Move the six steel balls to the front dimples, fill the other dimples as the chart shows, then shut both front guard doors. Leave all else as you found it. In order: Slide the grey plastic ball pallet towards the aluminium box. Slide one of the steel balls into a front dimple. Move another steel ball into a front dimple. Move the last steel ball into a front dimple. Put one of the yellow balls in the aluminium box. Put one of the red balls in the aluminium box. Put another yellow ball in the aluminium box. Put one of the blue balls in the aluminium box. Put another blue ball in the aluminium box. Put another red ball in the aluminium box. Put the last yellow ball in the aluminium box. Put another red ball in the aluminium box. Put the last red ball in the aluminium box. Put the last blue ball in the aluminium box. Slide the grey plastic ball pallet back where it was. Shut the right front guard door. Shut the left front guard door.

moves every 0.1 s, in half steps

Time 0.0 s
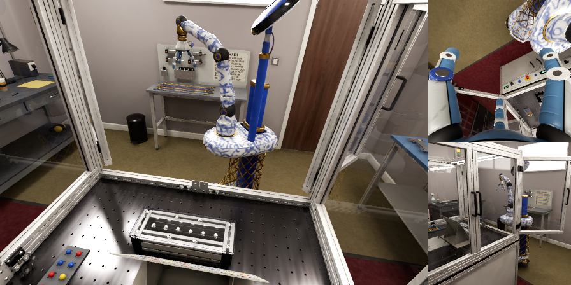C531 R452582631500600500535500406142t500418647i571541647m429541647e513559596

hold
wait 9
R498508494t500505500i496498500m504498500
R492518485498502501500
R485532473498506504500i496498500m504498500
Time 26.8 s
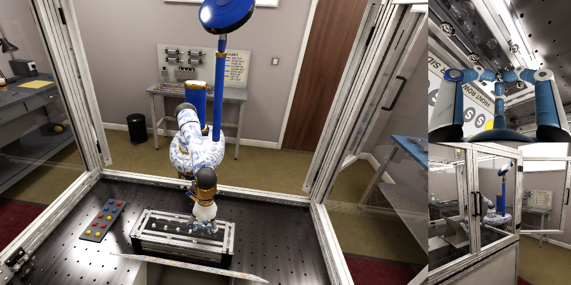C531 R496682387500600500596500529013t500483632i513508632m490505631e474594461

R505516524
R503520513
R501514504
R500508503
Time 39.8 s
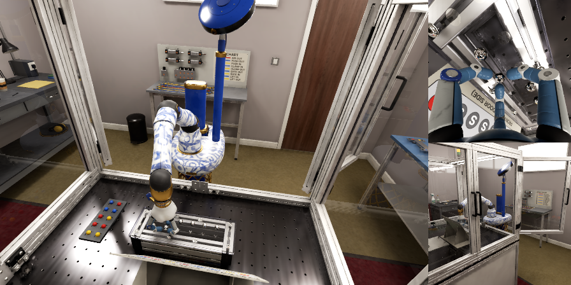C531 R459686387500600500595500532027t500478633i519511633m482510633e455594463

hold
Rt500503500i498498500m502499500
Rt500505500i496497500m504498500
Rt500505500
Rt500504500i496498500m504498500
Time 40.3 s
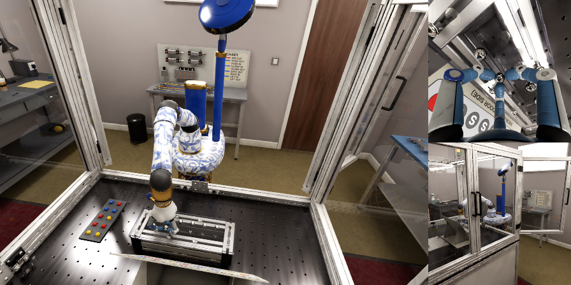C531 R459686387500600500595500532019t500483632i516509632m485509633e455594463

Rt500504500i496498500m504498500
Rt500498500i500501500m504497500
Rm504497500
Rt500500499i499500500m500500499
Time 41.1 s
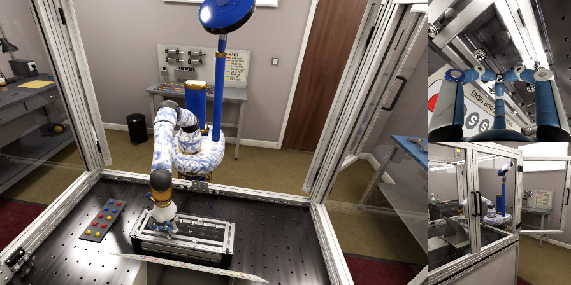C531 R459686387500600500595500532013t500484632i513508632m489506631e455594463

R500486503m504498498
R502478514i495497497
R505476527
R506486537
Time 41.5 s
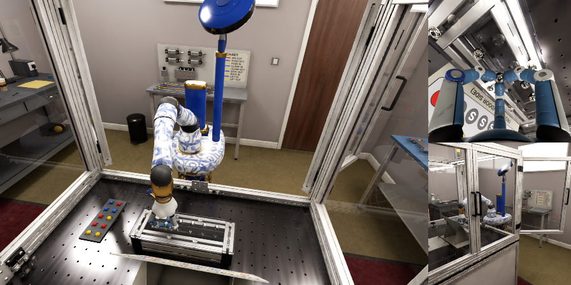C531 R460682390500600500595500532013t500484632i513508632m489506632e455590466

R507500539
R505512530m504497497
R503518519
R501516507
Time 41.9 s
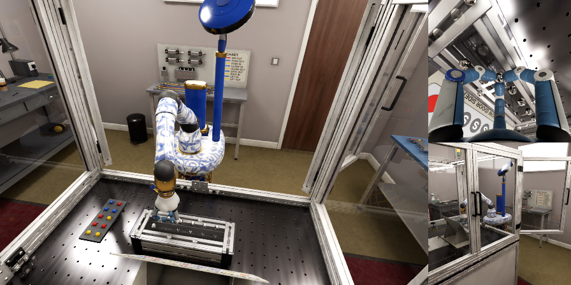C531 R461684397500600500595500532013t500484632i513508632m489506632e455586470

R501512502m504498498
R500506500
hold
hold
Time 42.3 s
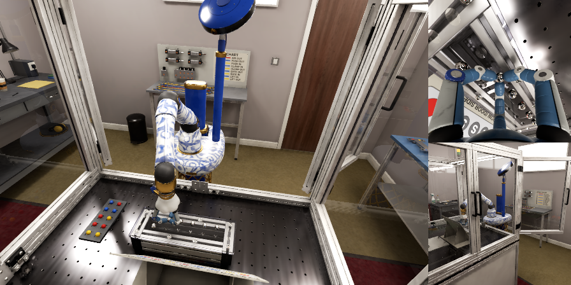C531 R461686397500600500595500532013t500484632i513508632m489506632e455586469

hold
Rt500502499i498498499m502499499
Rt500501500i499500500m501500500
Rt500499500i501500500m499500500
Rt500498500i501501500m498501500
Rt500497499i502501499
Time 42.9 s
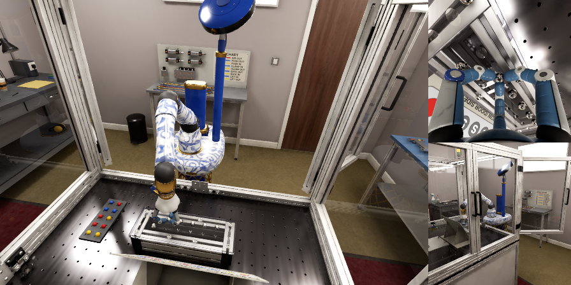C531 R461686397500600500595500532016t500483633i514509633m488507632e455586469

Rt500497500i503502500m497502500
Rt500496500i504502500m494503500
Rm495503500
Ri502500500
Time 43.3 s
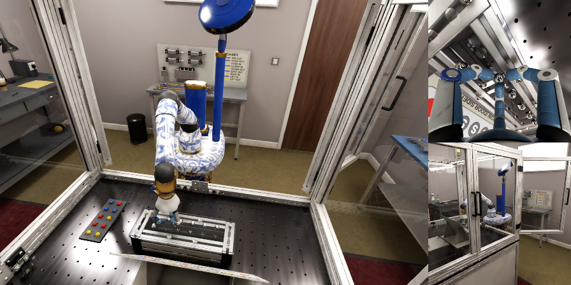C531 R461686397500600500595500532025t500479632i518511632m483509632e455586469

hold
R500494500m499501500
R497482500
R485474492
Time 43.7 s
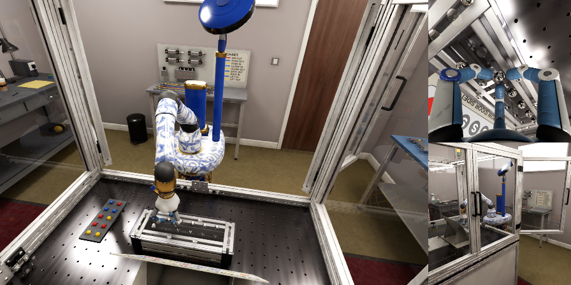C531 R461684397500600500595500532027t500478632i518511632m482511632e455586470

R466470482
R451480474
R445498471
R453516477
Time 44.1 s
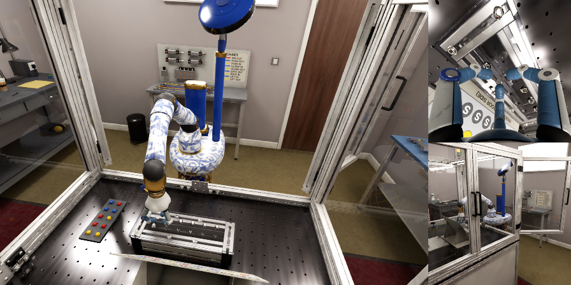C531 R451680392501600500595499532027t500478632i518511632m482511632e452589468

R470524484
R484524490
R493520495
R497512500
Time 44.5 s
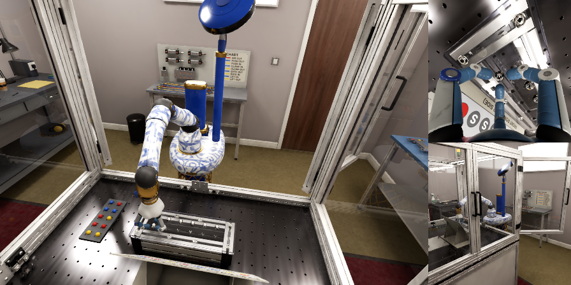C531 R447685389501600500595499532027t500478632i518511632m482511632e450593465

hold
hold
hold
Rt500505500i496498500m504498500
hold
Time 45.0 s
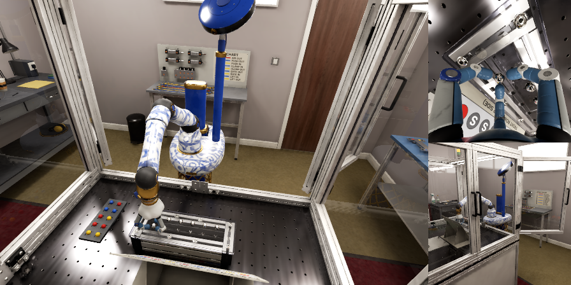C531 R447686390500600500595500532025t500479632i518510632m482510632e450593465

Rt500505500i496498500m504498500
Rt500504500i496498500m504497500
Ri496498500m504497500
Rt500498500i500499500m504497500
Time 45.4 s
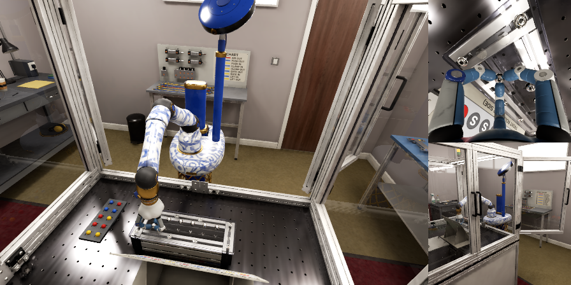C531 R447686390500600500595500532015t500484633i513508633m487507633e450593465

Ri501500500m502499500
Rt500502498i497498498m502499498
Rt500506497i494497496m505498496
Rt500504498i495497497m503499497
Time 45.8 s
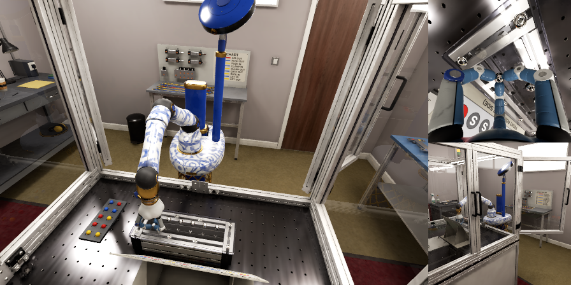C531 R447686390500600500595500532014t500484632i513508632m488506632e450593465

R500496500t500503499i495497497m504498497
R501490502t500503499
R502482509
R504476520
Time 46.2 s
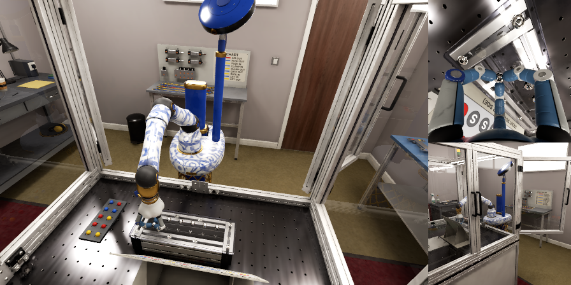C531 R447684390500600500595500532013t500484632i513508632m489506632e450592466

R505480530
R506494540
R505508536
R505516524i495497497
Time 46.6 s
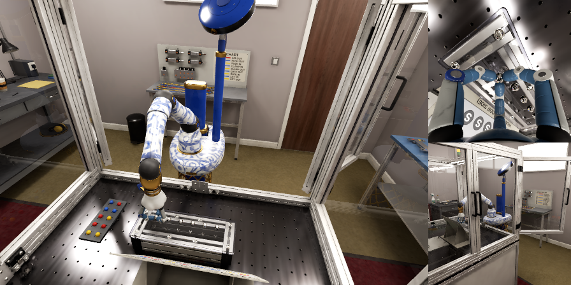C531 R448683398500600499595500532013t500484632i513508632m489506632e450586471

R502518511m504498498
R501514504
R500508503
R500504500
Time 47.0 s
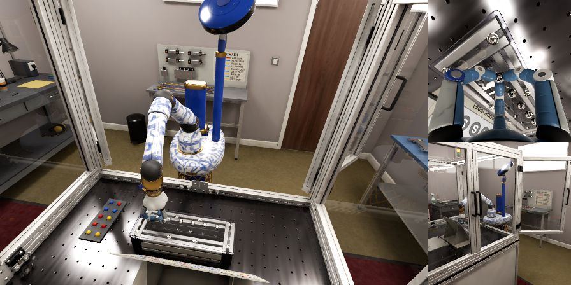C531 R449685399500600500595500532013t500484632i513508632m489506632e450586471

hold
R500500500
hold
Rt500502499i497499499m502499499
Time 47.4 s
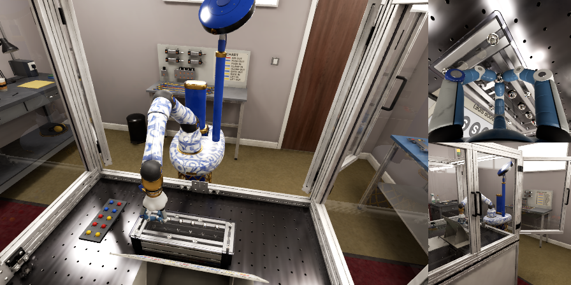C531 R449686399500600500595500532013t500484632i513508632m489506632e450586471

Rt500501500i499500500m501500500
Rt500499500i501500500m499501500
Rt500498500i502501500m498501500
Rt500497500
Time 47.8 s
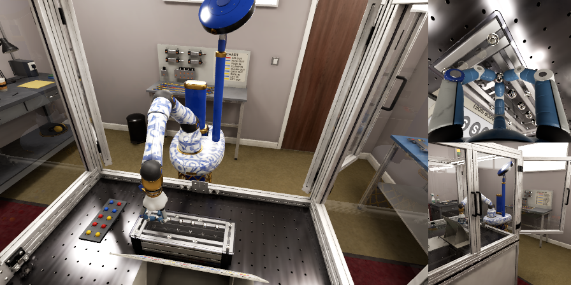C531 R449686399500600500595500532016t500483633i514508633m487507632e450586471

Rt500497500i503502500m497502500
Rt500496500i504502500m495503500
hold
hold
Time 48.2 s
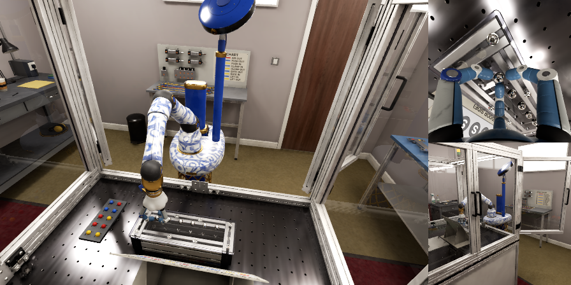C531 R449686399500600500595500532024t500479633i517510633m483509632e450586471

hold
R500494500
R500484500
R494470500500504500500
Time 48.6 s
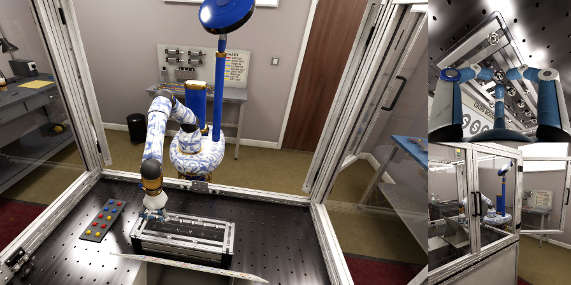C531 R449684399500600500595500531026t500478633i518511633m482510632e450585472

R486456499500510500500
R465456496500520500500
R439468495501528502500
R414484490500536500500
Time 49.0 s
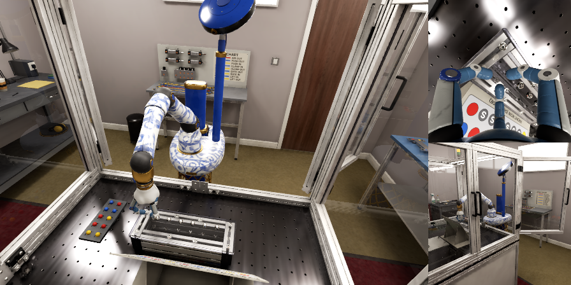C531 R439676398500600500599500516026t500478633i518511633m482510632e449584474

R394494489500542500500
R383498488500546500500
R380500488500546500500
R383504488500546500500
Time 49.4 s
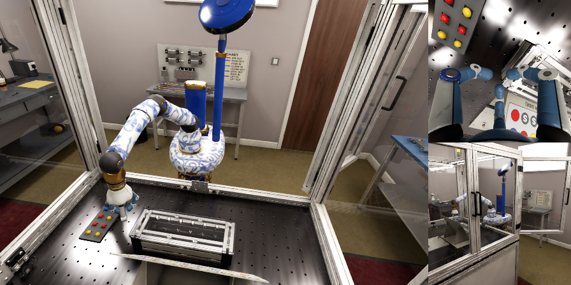C531 R415675395501600500598499482026t500478633i518511633m482510632e440591470

R386508488498546501500
R394516489500542503500
R407528491500538503500
R430544492498536501500
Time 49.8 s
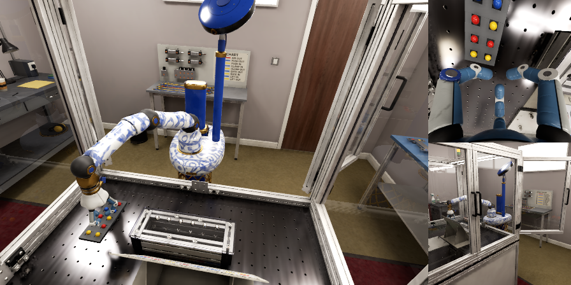C531 R394680393500600500589500454026t500478633i518511633m482510632e432606465

R451556495498532501500
R469558495498526501500
R483556496498522501500
R493548498498518501500
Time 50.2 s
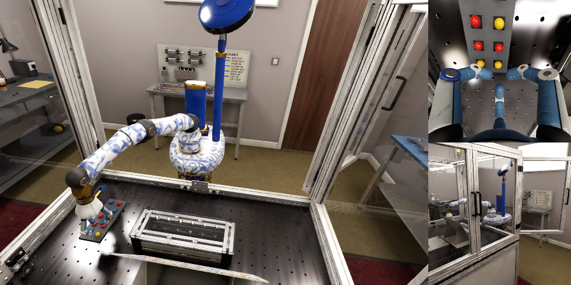C531 R388692393500600500578500438026t500478633i518511633m482510632e428617462

R500538500500512500500
R500528500500508500500
R500518500
R500510500
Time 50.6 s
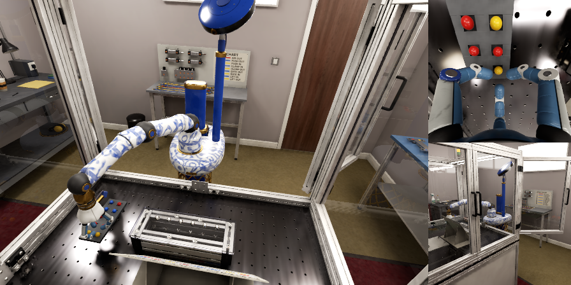C531 R388697393500600500575500434026t500478633i518511633m482510632e428620462

hold
hold
hold
R499508498
R496518495
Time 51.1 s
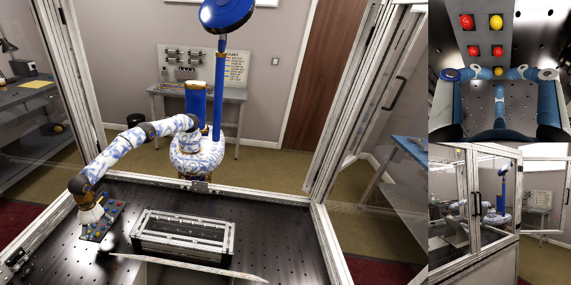C531 R387699392500600500575500434026t500478633i518511633m482510632e428621462

R496524495
R499524498
R500522500
R500518500
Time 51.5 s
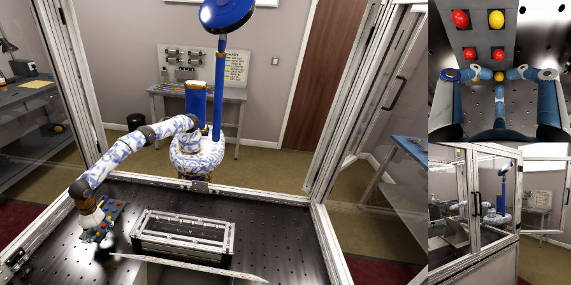C531 R387704392500600500575500434026t500478633i518511633m482510632e427625461

R499512498
R500508500
hold
hold
Rt500504500i498499500m502499500
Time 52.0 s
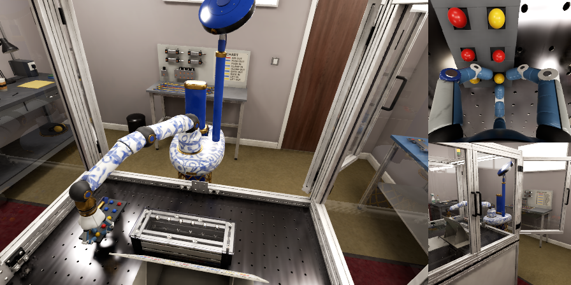C531 R387705392500600500575500434026t500478632i518510632m482510632e427625461

Rt500506500i496498500m504498500
hold
Rt500504501i496498501m504498501
Rt500503501i496498501m504498501
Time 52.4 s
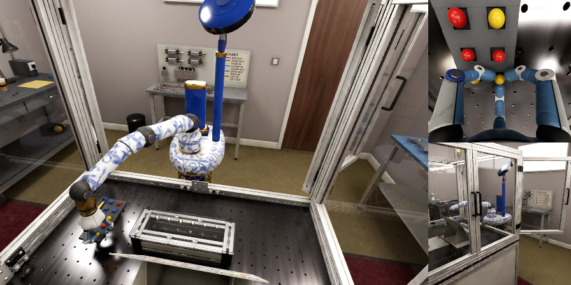C531 R387705392500600500575500434017t500484632i514508632m486508632e427625461

Rt500501500i496498500
Rt500500499i499499499m501499499
Rt500502498i497498497m503498497
Rt500504497i494497496m506497496
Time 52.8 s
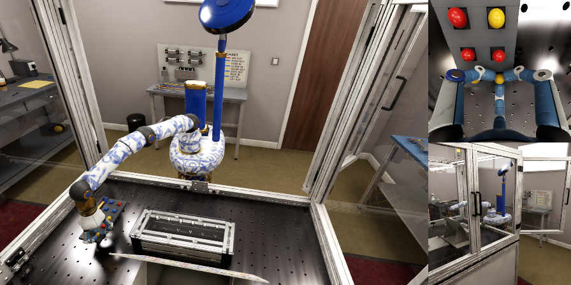C531 R387705392500600500575500434014t500485632i513507632m487507632e427625461

R500502500t500505497i493496496m507496496
R500500500
R500492500i494497496
R500478500
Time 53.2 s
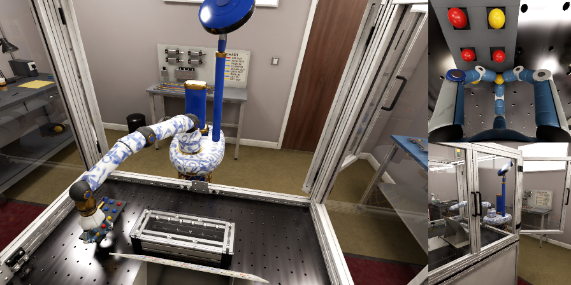C531 R387705392500600500575500434013t500485632i512507632m487507632e427625461

R503456500
R506436500
R516416500
R533404498
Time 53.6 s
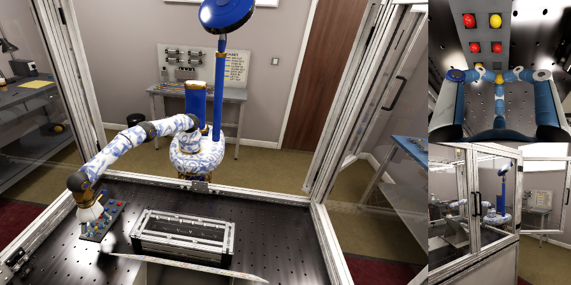C531 R388692392500600500575500434013t500485632i512507632m487507632e429618462

R562412499
R589430499
R616452497
R632472496
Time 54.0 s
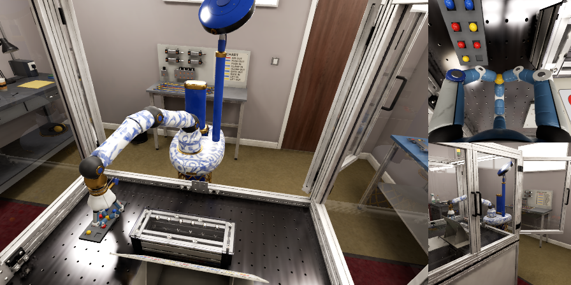C531 R406677391500600499575500434013t500485632i512507632m487507632e438600465

R639488495
R641494494
R641498494
R641498494
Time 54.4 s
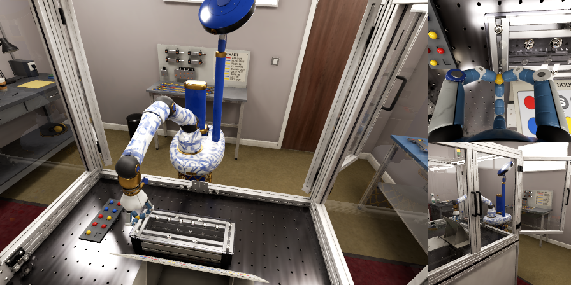C531 R436675390500600499575500434013t500485632i512507632m487507632e452590467

R641500497
R642500495
R642500495
R639500495
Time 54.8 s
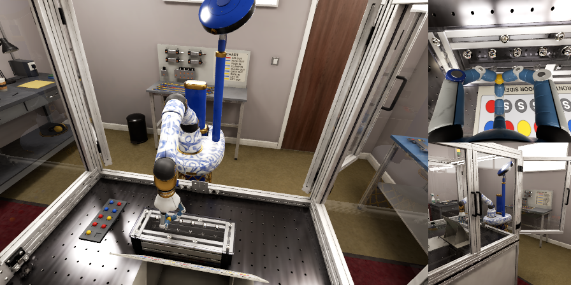C531 R466675389500600500575500434013t500485632i512507632m487507632e465588466

R639500495
R639498495
R635498496
R629500496
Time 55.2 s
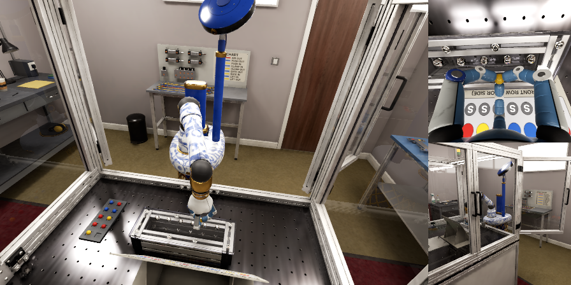C531 R495675388500600500575500434013t500485632i512507632m487507632e479591464

R614502496
R601506497
R580518497
R560530498
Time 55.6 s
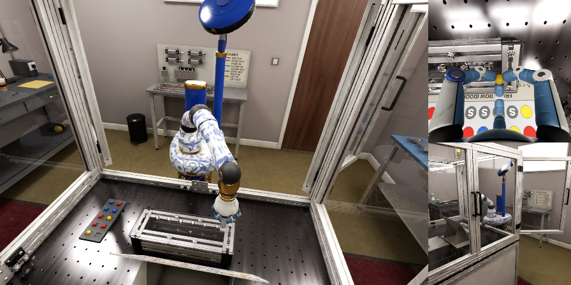C531 R517677387500600500575500434013t500485632i512507632m487507632e490598461

R533538498
R514538498
R503530500
R500518500i495496497m506496496
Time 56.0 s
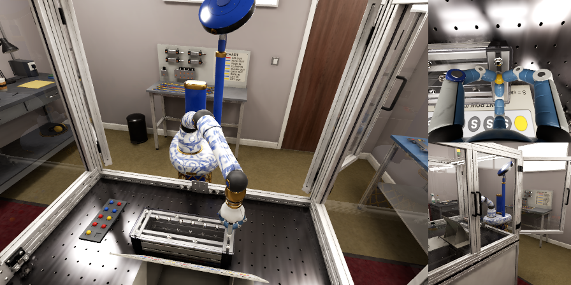C531 R522685387500600500575500434013t500485632i512507632m487507632e493602460

R498508501
hold
hold
hold
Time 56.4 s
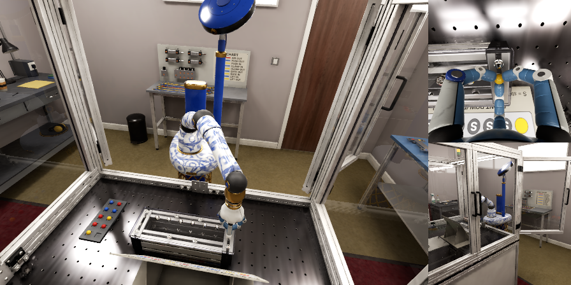C531 R521686387500600500575500434013t500485632i512506632m487507632e492602460

Rt500502499i497498498m503498498
Rt500501500i499500500m501500500
Rt500499500i501500500m499500500
Rt500498500i502501500m499501500
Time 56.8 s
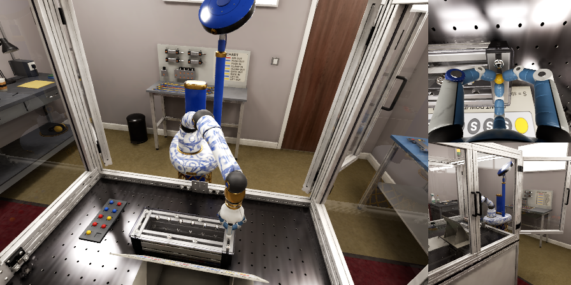C531 R521686387500600500575500434015t500484632i513507632m486507632e492602460

Rt500498500i502501500m498501500
Rt500497500i503502500m497502500
Rt500495500i504503500m496503500
Rt500496500
